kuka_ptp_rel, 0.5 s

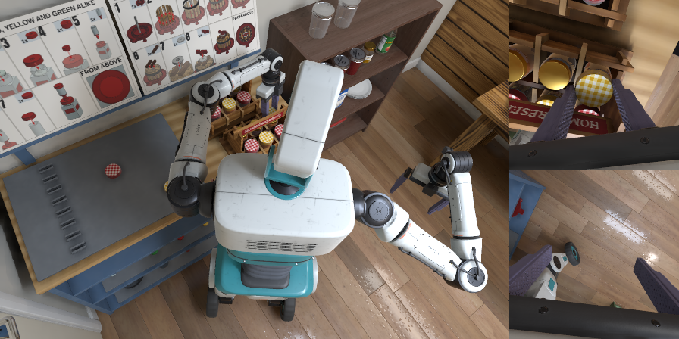R joints -60 56 81 132 -91 113 -141, 190 -484 1008, 0 0 -100, -50 -86 0, 128. L joints 92 2 -101 49 106 -82 103, 562 4 949, -7 -10 -99, 85 -53 -1, 57. Torso joints 405. Base. Camera -311 116 2054, 48 -5 -88, 4 -100 8

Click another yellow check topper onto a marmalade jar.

R: PTP_REL {A1 0.01, A2 0.00, A3 0.04, A4 0.06, A5 0.03, A6 0.03, A7 0.06}
L: PTP_REL {A1 -0.12, A2 -0.45, A3 0.08, A4 -0.55, A5 -0.05, A6 -0.04, A7 -0.08}
L: GRIP(47.4)
